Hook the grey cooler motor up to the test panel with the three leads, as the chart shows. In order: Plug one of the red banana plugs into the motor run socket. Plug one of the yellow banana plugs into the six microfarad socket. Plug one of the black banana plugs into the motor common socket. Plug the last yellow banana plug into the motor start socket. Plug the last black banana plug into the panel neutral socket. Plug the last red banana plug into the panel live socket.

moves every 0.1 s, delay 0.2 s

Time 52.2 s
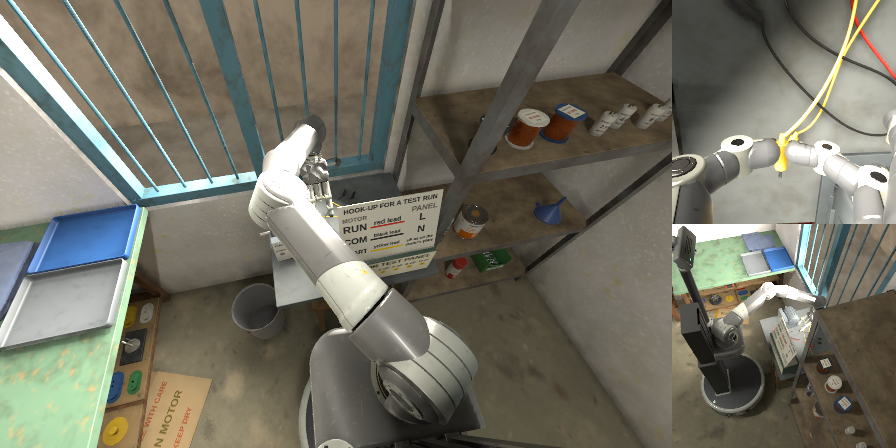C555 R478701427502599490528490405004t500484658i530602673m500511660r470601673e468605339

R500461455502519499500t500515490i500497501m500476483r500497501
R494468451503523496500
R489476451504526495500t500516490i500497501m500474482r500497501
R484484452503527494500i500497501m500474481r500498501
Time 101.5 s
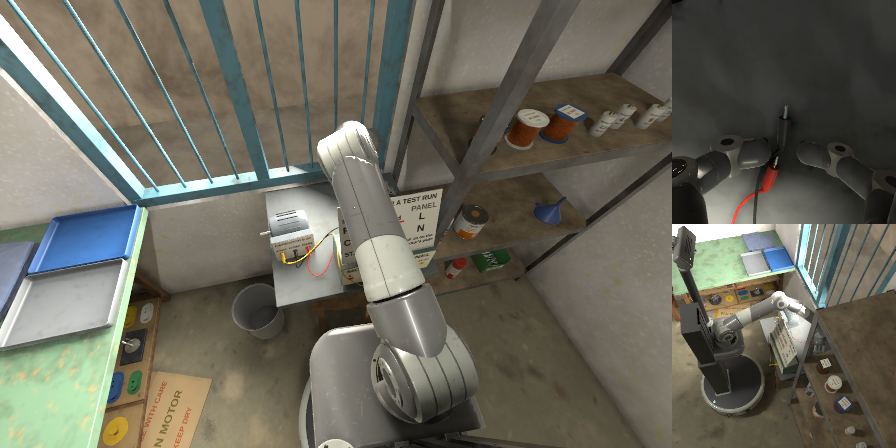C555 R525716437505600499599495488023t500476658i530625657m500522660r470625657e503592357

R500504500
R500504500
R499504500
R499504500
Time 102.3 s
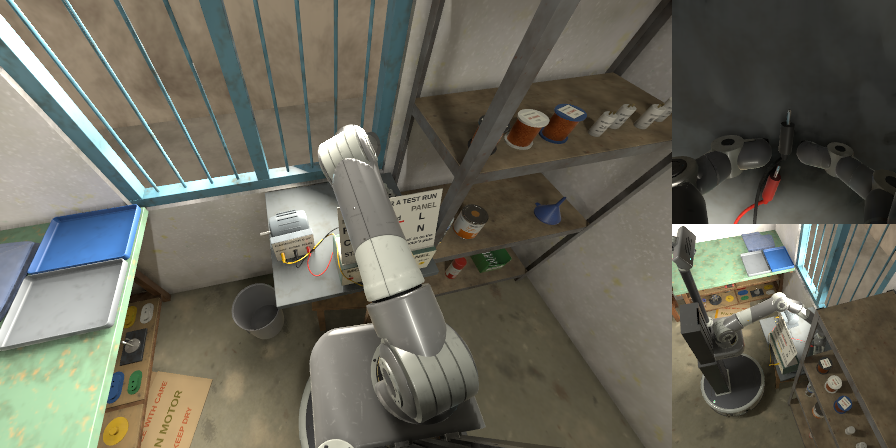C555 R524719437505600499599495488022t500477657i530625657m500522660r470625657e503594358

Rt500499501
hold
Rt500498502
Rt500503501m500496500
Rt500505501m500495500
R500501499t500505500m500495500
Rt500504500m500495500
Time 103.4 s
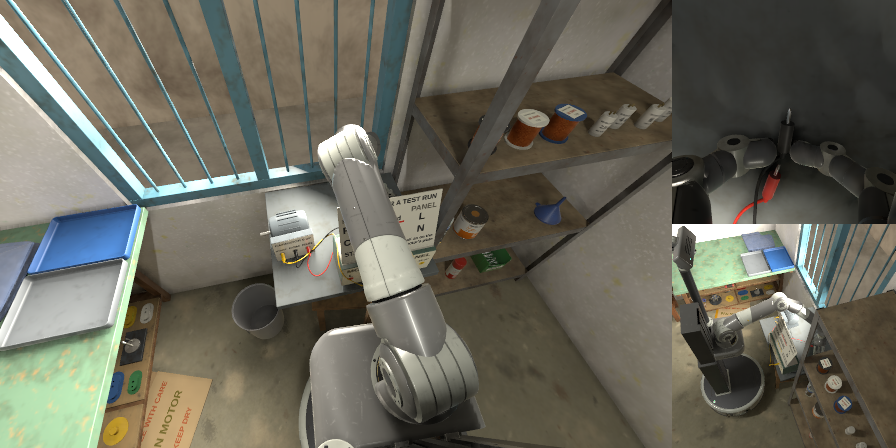C555 R524719437505600499599495488010t500481658i530625657m500515660r470625657e503594357

Rt500501499i500499501m500497498r500499501
Rt500503498i500495504m500494496r500495504
Rt500504497i500491508m500492495r500491508
hold
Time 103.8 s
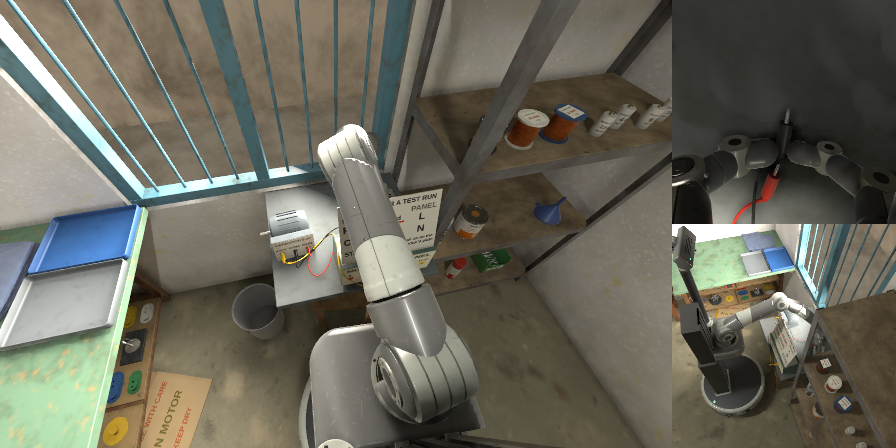C555 R524719437505600499599495488008t500482658i530625657m500513660r470625657e503594357

Rt500505498i500492506m500492496r500492506
Ri500492506r500492506
Ri500492506r500492506
Rt500506497i500493505m500490495r500493505
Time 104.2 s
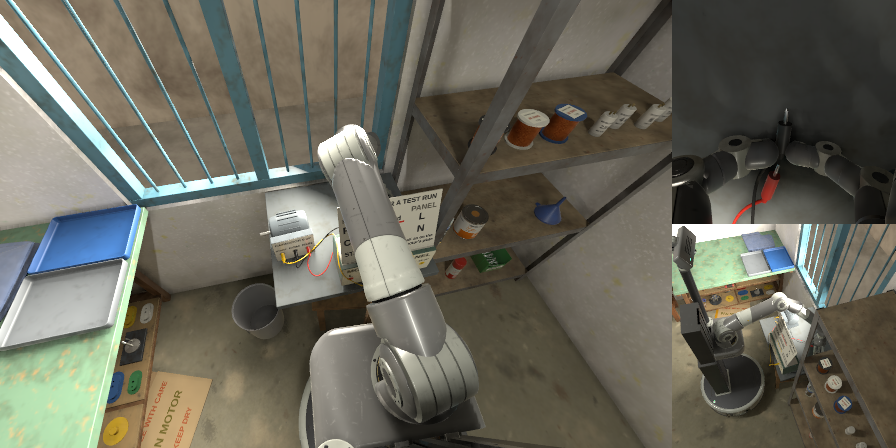C555 R524719437505600499599495488006t500483657i530615665m500511659r470615665e503594357

R499499500t500511494i500498501m500483490r500498501
R499498500t500516491m500476484
R499495500i500499501r500498501
R500492500t500514492i500495503m500477486r500495503
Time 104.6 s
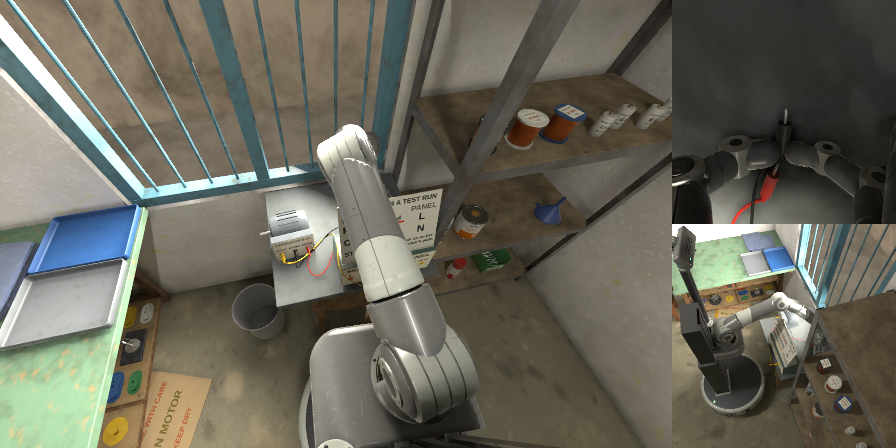C555 R524718437506600499599494488004t500484657i530609669m500511659r470610669e503594357

R500489500t500514492m500476485r500494504
R500488500t500515491i500497501m500476484r500494503
R501487500i500497501m500475483r500496502
R501488500i500496502r500497501
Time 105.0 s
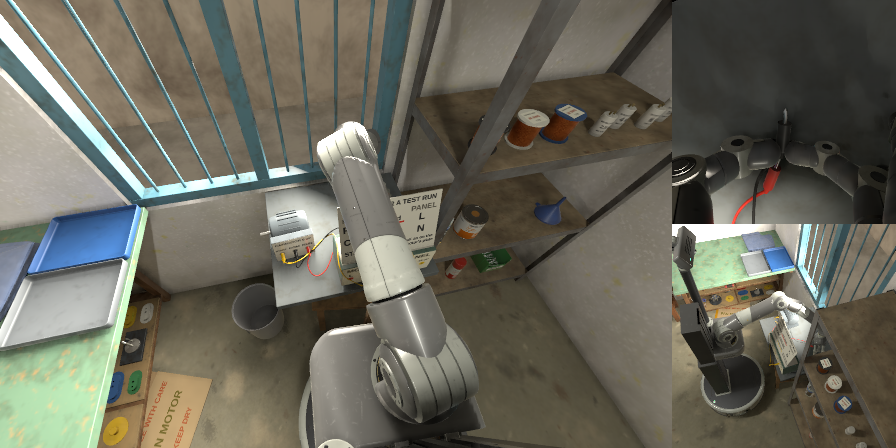C555 R524714437505600499599495488003t500484657i530605672m500511660r470605672e503591356

R501492500i500493503r500496502
hold
R500500500i500495502r500495502
hold
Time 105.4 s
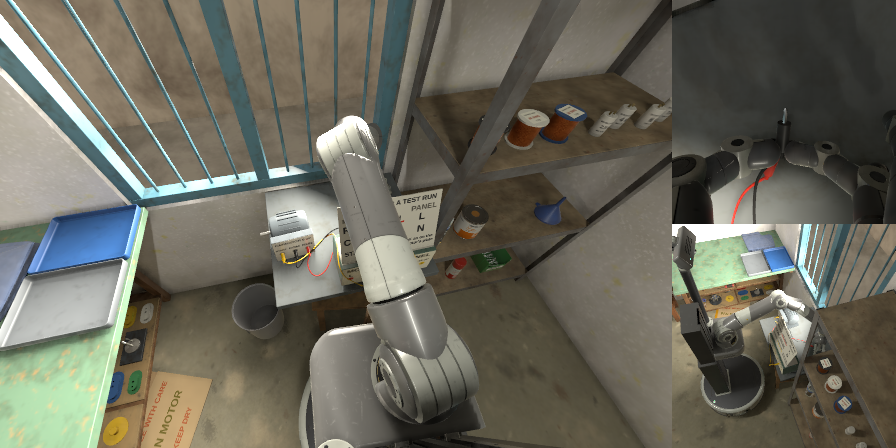C555 R525710437505600499599495488003t500484657i530599674m500511660r470600674e503588355

R499499500
R496494498i500498501r500498501
R492487496499500499500
R486479493499499497500
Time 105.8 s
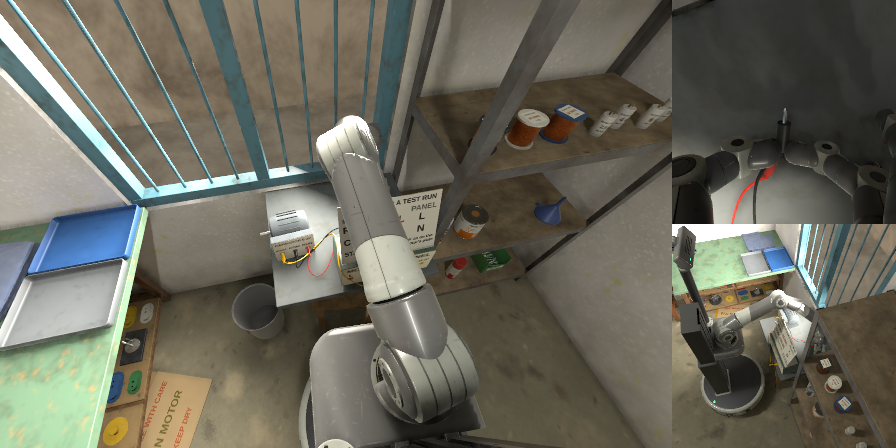C555 R524710436505600499599495488003t500484657i530596675m500511660r470595676e502588355

R481472490500499496500
R473466486499498496500
R468462483498497494500
R463464478499496492500
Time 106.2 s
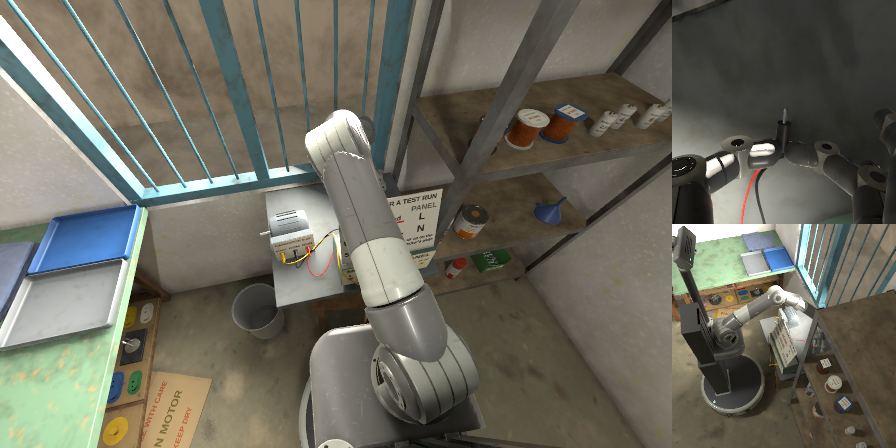C555 R519702433508600499599492489003t500484657i530595676m500511660r470594677e497582350

R459468472499495492500
R456472468498493491500
R456475465498492490500
R457479463499491489500
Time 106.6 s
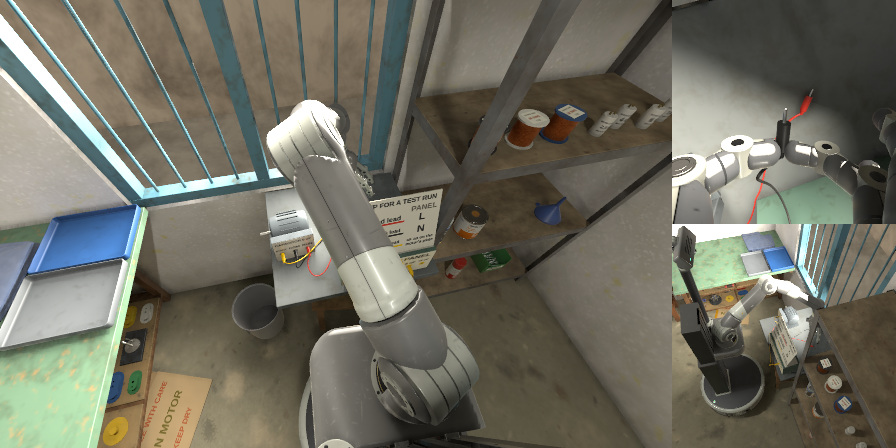C555 R503686423518598499598482495003t500484657i530595676m500510660r470594677e485571337

R460482461500491488500
R464486459500491488500
R468488457500490489500
R472490454500490489500
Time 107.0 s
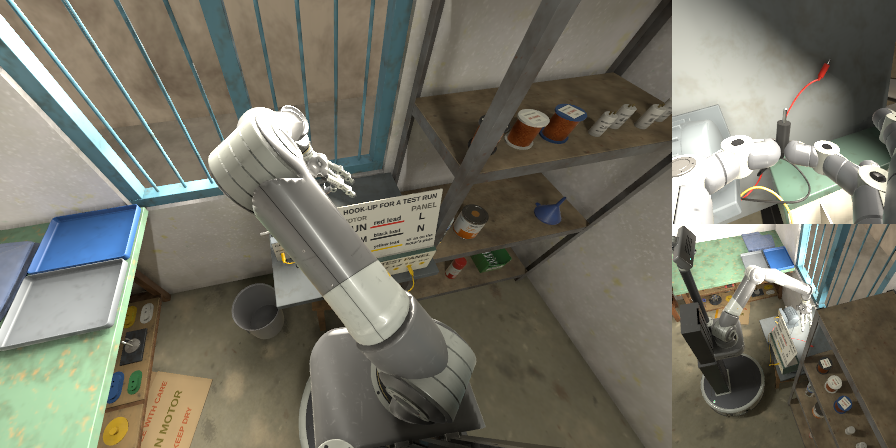C555 R485676407533594503594467507003t500484657i530595676m500510660r470594677e471565318

R475493450501491488500
R479496448502492487500
R482499447502492487500
R489502445502493488500
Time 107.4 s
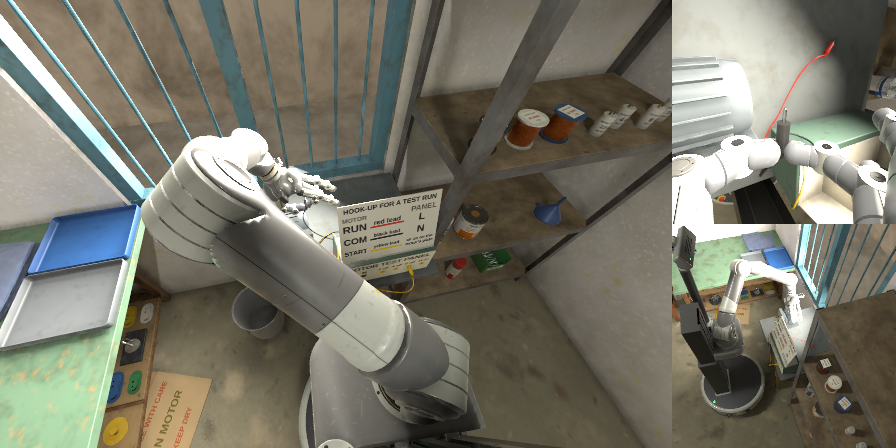C555 R472671383549586512584450521003t500484657i530595676m500510660r470594677e460561290

R495504443503495488500
R502505442503497487500
R509507441504498487500
R518511442504499488500
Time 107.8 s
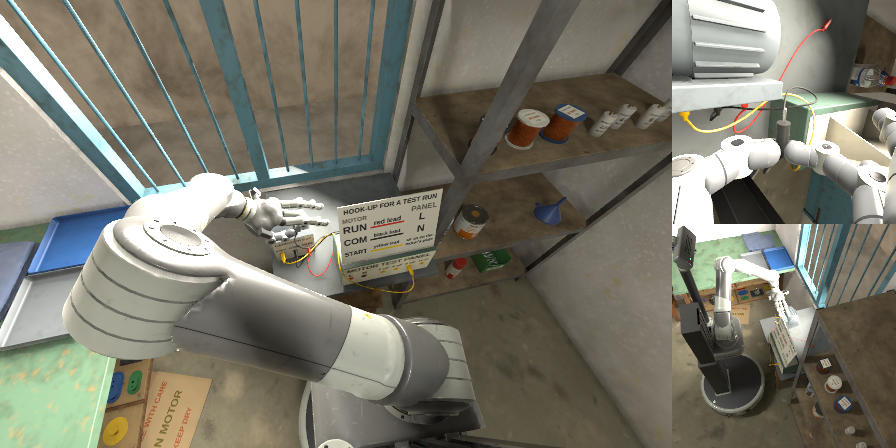C555 R468671359562576522571435526003t500484657i530595676m500510660r470594677e456561267

R527514445504501489500
R536518456503502489500e497511474
R542522469502503490500e495509495
R546523485501503491500e491509511
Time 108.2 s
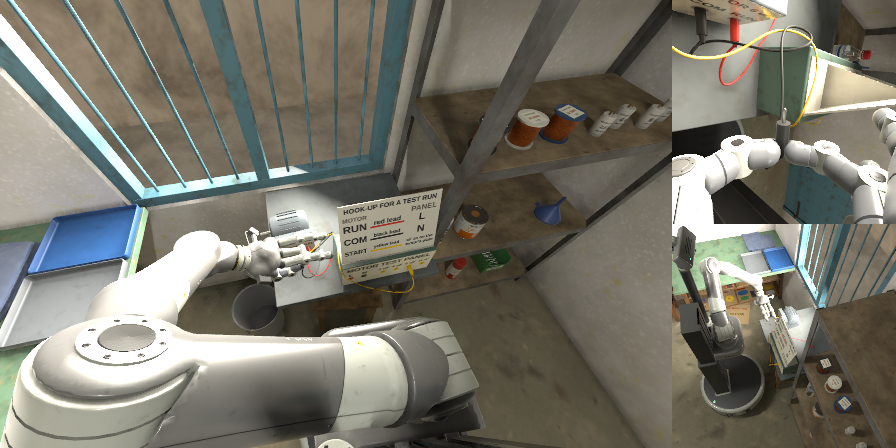C555 R478676334573562527559422521003t500484657i530595676m500510660r470594677e456565249

R546521497500503493500e487515515
R540516504500503495500e487517513
R533511506500503497500
R524507506500502498500
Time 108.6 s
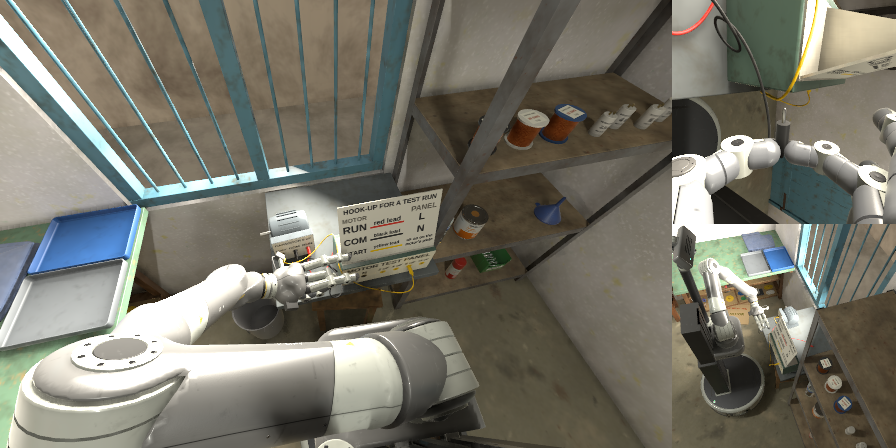C555 R496685329581553526550415517003t500484657i530595676m500510660r470594677e452570252

R516505506
R508503503499500499500
hold
hold
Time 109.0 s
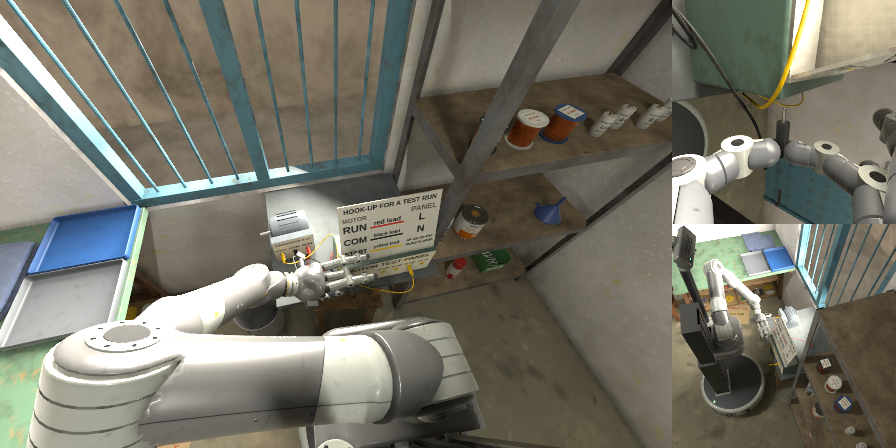C555 R508689332584549523547413516003t500484657i530595676m500510660r470594677e448575257

hold
Ri500512494r500514493
Ri500516491r500516491
Ri500516491r500516491
